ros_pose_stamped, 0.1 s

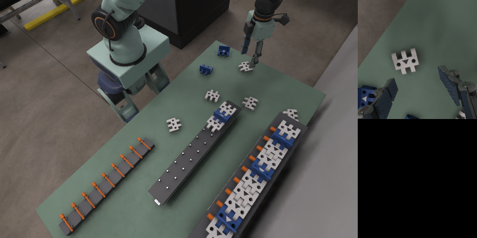R 380 353 100, -1 -1 -100, 82 -57 0, 76. Base. Camera 598 -273 708, -36 30 -88, 74 66 -8
pose: {position: {x: 0.3804, y: 0.3526, z: 0.1001}, orientation: {x: 0.887, y: 0.462, z: -0.005, w: 0.005}}
gripper: {position: 0.0760}
base: {forward: 0.0000, left: 0.0000, turn_left: 0.000}

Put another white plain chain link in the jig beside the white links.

pose: {position: {x: 0.3738, y: 0.3777, z: 0.0812}, orientation: {x: 0.890, y: 0.456, z: 0.000, w: 0.002}}
base: {forward: -0.0002, left: -0.0002, turn_left: 0.000}
